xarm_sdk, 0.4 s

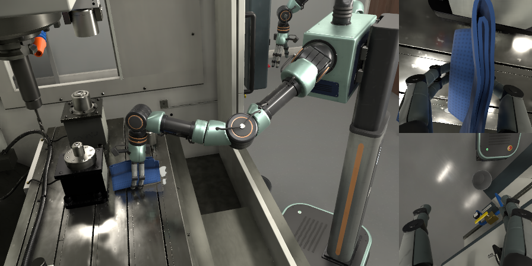R 411 -361 999, 0 0 -100, 0 100 0, 126, tips 0 -75 146, 12 74 147, -12 74 147. L 486 693 920, 12 16 -98, 79 -61 0, 46, tips 0 29 145, 12 -34 147, -12 -34 147. Camera -271 1344 1693, 50 -69 -53, -83 -56 -5
right.set_servo_cartesian([410.5, -360.9, 998.8, 180.0, -0.1, -180.0])
right.set_gripper_position(850)
right.move_thumb(0.0, -74.9, 145.6)
right.move_index(11.5, 73.6, 146.7)
right.move_middle(-11.5, 73.6, 146.7)
left.set_servo_cartesian([485.7, 693.2, 919.7, -179.9, -11.9, 52.5])
left.set_gripper_position(309)
left.move_thumb(0.0, 29.3, 144.8)
left.move_index(11.5, -33.8, 147.0)
left.move_middle(-11.5, -33.5, 146.6)

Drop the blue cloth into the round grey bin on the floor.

right.set_servo_cartesian([410.6, -360.8, 998.7, 180.0, -0.1, -180.0])
left.set_servo_cartesian([482.4, 691.9, 937.0, -179.9, -11.8, 52.5])
left.set_gripper_position(211)
left.move_thumb(0.0, 0.0, 132.9)
left.move_index(11.5, -7.1, 139.1)
left.move_middle(-11.5, -9.6, 140.6)
